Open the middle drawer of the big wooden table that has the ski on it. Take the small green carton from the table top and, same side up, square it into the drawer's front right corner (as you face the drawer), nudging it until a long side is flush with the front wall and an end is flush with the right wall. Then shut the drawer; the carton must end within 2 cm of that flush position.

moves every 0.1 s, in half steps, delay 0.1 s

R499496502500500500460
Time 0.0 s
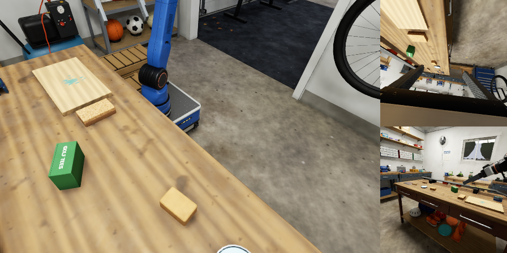C547 R446572435539558428586505551128

R503498500500498503460
R507502498500494506460
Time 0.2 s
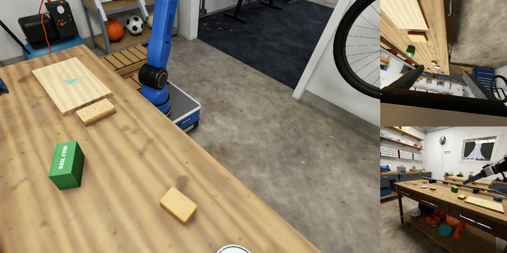C547 R446572435539558429585506552128

R516510490502488513500
R526518483504482520500
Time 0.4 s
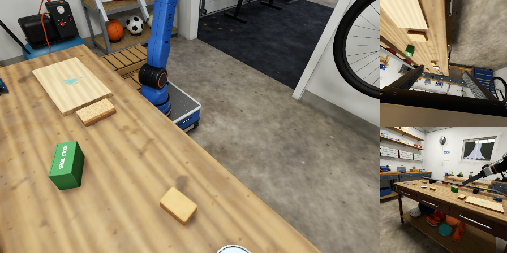C547 R448573434539560430583509555107

R534526476506474526460
R538530472505470531468
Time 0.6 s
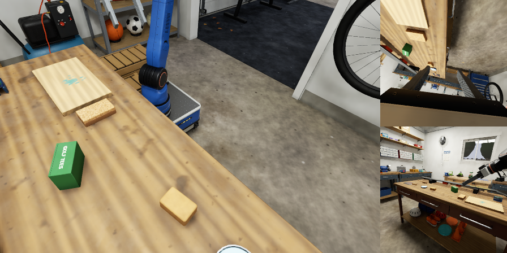C547 R451576431539565435577515562067

R540532469505468534500
R542532470505466534500
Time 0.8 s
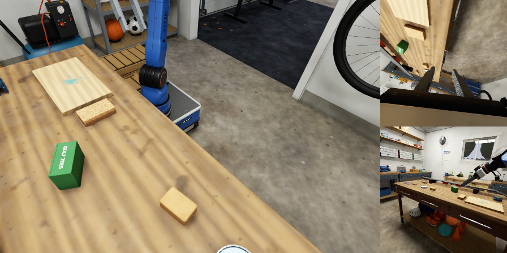C547 R456579428538571441568523570056

R541532472505466534500
R541530472507466532500
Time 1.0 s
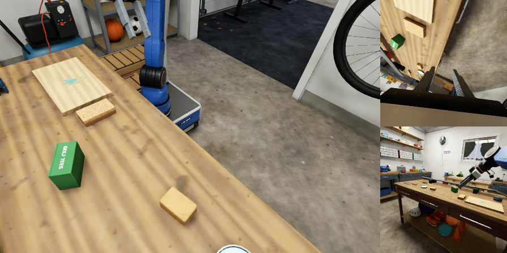C547 R460583425536577447555529578056

R541530472507466532500
R539530470507464532500
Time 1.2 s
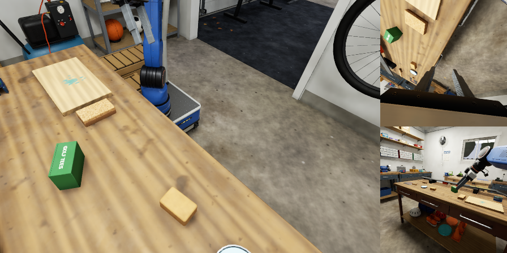C547 R463586422533581451545532583056

R539530470505464531500
R537530469505464531500
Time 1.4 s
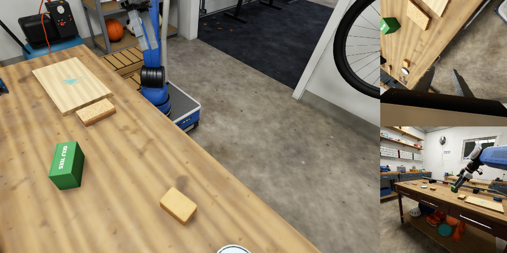C547 R467589419529585457530534589056

R538528472504464530500
R538526472505462528500
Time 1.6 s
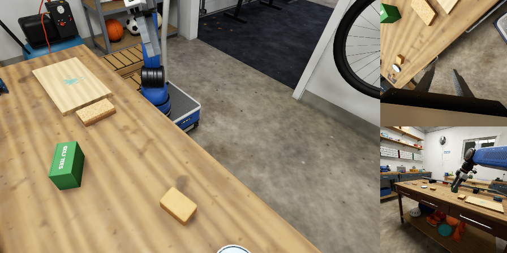C547 R472594415524590463511535593056

R538526472505462528500
R536528470506462529500
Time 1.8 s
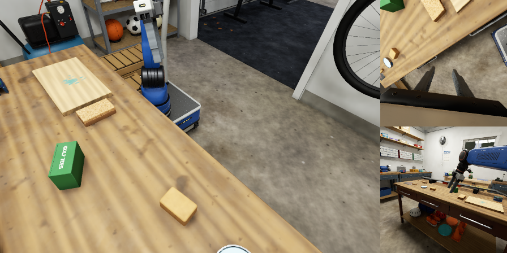C547 R476597411519593468495534594056

R536526470505462528500
R536526470505462528500
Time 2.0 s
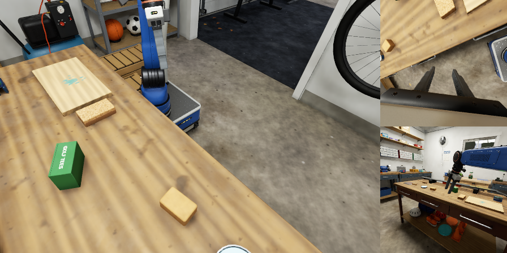C547 R479600408513595472479530593056

R536526470505462528500
R536526470505462528500
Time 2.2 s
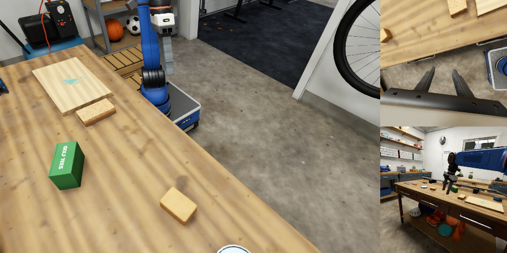C547 R483603405507597475463526589056

R535526469505462528500
R533524471505462528500
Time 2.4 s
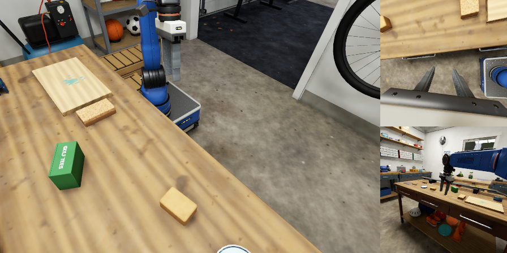C547 R487606402501597477449520584056

R535524469505462528500
R535524469505462525500
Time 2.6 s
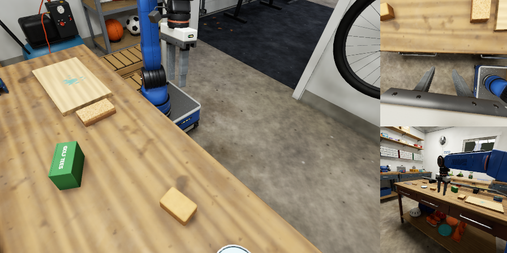C547 R490609398494598479437512576056

R535524469506462526500
R535524469506460526500
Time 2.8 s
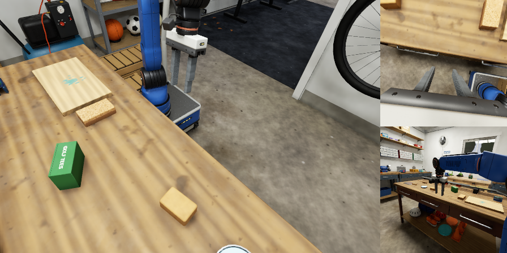C547 R494612395488597480426504567056

R536524468505460528500
R533522468505462528500
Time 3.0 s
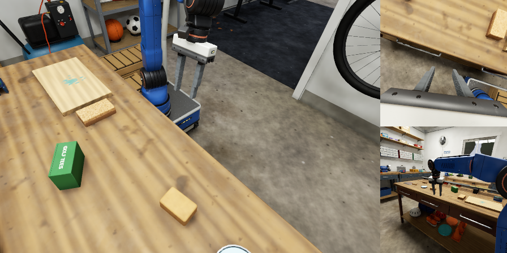C547 R497614392483596480419498559056

R535522469505462528500
R534522466506462526500
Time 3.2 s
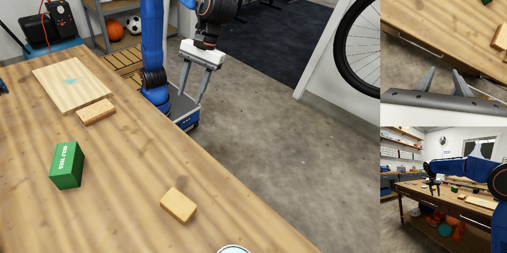C547 R501617388474594479411486544056

R534522466506462526500
R534522466505462528500
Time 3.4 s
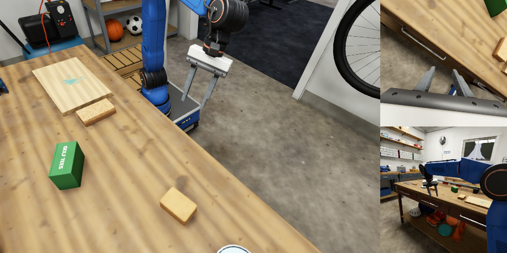C547 R504619385470593478409478534056

R534520466505462528500
R534520466506462529500
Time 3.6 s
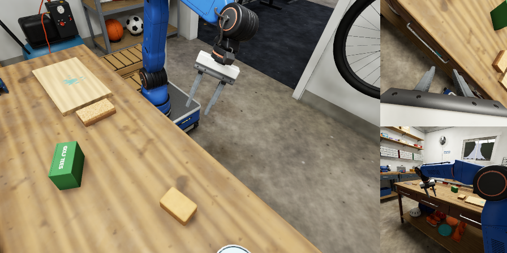C547 R508622381463589474408466518056

R536522465506462529500
R536520465506462529500
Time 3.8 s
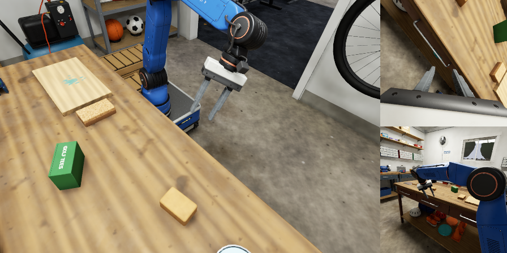C547 R511624378458587472409459508056

R536520465505462528500
R536520465504464530500
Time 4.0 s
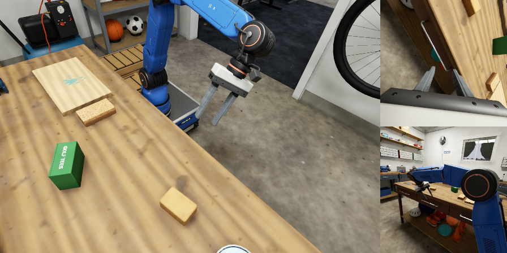C547 R516628373453582467415448491056

R536518465505464531500
R537520463505464531500
